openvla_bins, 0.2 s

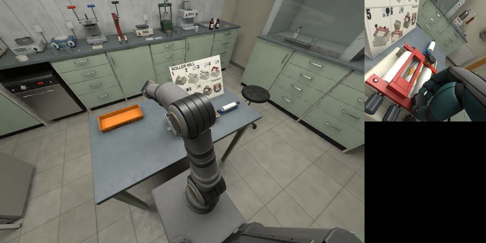R -41 -48 694, 0 65 76, 95 -24 21, 21, tips 13 23 104, 18 56 105, 3 56 104. Base. Head -29 50. Camera 641, 0 -65 -76

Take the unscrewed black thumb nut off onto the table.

128 129 128 128 77 68 17 128 128 128 128 128 128 128 128 128 128 128 128 128 128
